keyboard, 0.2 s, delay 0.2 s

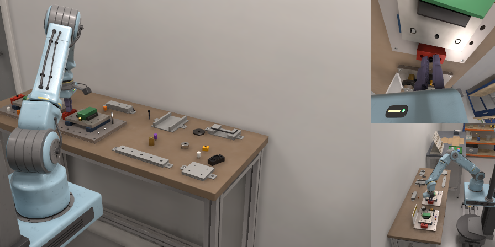R -460 686 1562, 0 100 0, -9 0 -100, 8. Base. Camera 743, 0 43 90, 100 0 0

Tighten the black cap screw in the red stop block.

> a1 w1 e22 x8
